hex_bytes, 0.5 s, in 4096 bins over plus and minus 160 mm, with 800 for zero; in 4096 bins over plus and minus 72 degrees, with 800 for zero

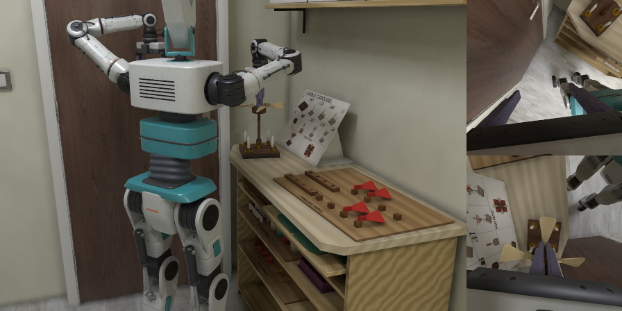R 115 404 2128, 0 100 2, -100 0 -3, 5. L -360 291 2128, 0 100 0, 83 0 -56, 128. Base. Camera 1492, 0 29 96, 100 1 0

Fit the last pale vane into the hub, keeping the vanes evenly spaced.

800800800800800800D89800800800800800800000800800800
